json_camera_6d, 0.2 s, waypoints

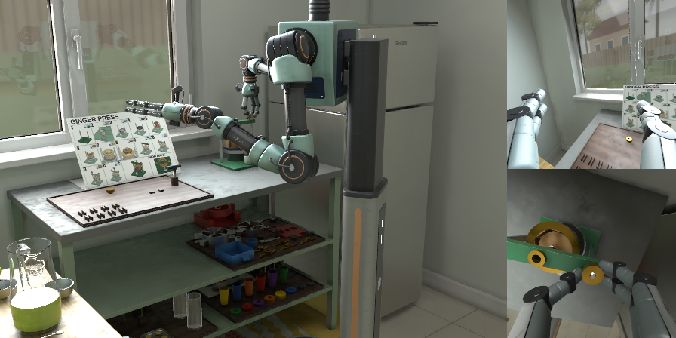R -14 -247 2626, 1 97 26, 58 -22 78, 20, tips 0 -19 145, 12 19 146, -12 18 146. L -346 -196 1821, -91 -18 38, 39 -7 92, 126, tips 0 75 145, 12 -74 147, -12 -74 147. Base. Camera 650, -1 -97 -26
{"right": {"position": [-0.014, -0.247, 2.626], "rotation": [-0.813, -0.140, 0.565, 0.582, -0.216, 0.784], "gripper": 0.020, "thumb": [0.000, -0.019, 0.145], "index": [0.012, 0.019, 0.146], "middle": [-0.012, 0.018, 0.146]}, "left": {"position": [-0.346, -0.196, 1.821], "rotation": [0.137, -0.982, -0.130, 0.393, -0.066, 0.917], "gripper": 0.126, "thumb": [0.000, 0.075, 0.145], "index": [0.012, -0.074, 0.147], "middle": [-0.012, -0.074, 0.147]}, "base": [0.000, 0.000, 0.000]}

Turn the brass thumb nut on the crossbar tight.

{"right": {"position": [-0.016, -0.247, 2.626], "rotation": [-0.406, -0.229, 0.885, 0.914, -0.115, 0.389], "gripper": 0.005, "thumb": [0.000, -0.004, 0.139], "index": [0.012, 0.006, 0.142], "middle": [-0.012, 0.007, 0.142]}, "left": {"position": [-0.346, -0.196, 1.821], "rotation": [0.137, -0.982, -0.130, 0.393, -0.066, 0.917], "gripper": 0.126, "thumb": [0.000, 0.075, 0.145], "index": [0.012, -0.074, 0.147], "middle": [-0.012, -0.074, 0.147]}, "base": [0.000, 0.000, 0.000]}
